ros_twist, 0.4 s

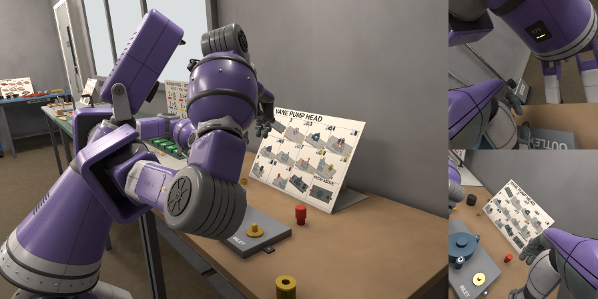R 332 -300 322, 0 0 -100, 91 42 0, 52, tips 15 13 124, 23 80 125, 6 81 125, -10 40 66. L 263 2 31, -3 -3 -100, 76 65 -4, 12, tips 18 -28 106, 17 -66 108, 6 -44 74, -10 -40 66. Base. Camera -54 -909 517, 43 85 -30, 88 -47 -7

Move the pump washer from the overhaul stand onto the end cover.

right_twist: {linear: {x: 0.000, y: 0.000, z: 0.000}, angular: {x: 0.00, y: 0.00, z: 0.00}}
right_gripper: {position: 0.053}
right_thumb: {thumb_x: 0.000, thumb_y: 0.000, thumb_z: 0.000}
right_index: {index_x: 0.000, index_y: 0.000, index_z: 0.000}
right_middle: {middle_x: 0.000, middle_y: 0.000, middle_z: 0.000}
right_ring: {ring_x: 0.000, ring_y: 0.000, ring_z: 0.000}
left_twist: {linear: {x: 0.003, y: -0.003, z: -0.016}, angular: {x: 0.00, y: 0.00, z: 0.00}}
left_gripper: {position: 0.013}
left_thumb: {thumb_x: 0.000, thumb_y: 0.000, thumb_z: 0.000}
left_index: {index_x: 0.000, index_y: 0.000, index_z: 0.000}
left_middle: {middle_x: 0.000, middle_y: 0.000, middle_z: 0.000}
left_ring: {ring_x: 0.000, ring_y: 0.000, ring_z: 0.000}
cmd_vel: {linear: {x: 0.000, y: 0.000}, angular: {z: 0.000}}
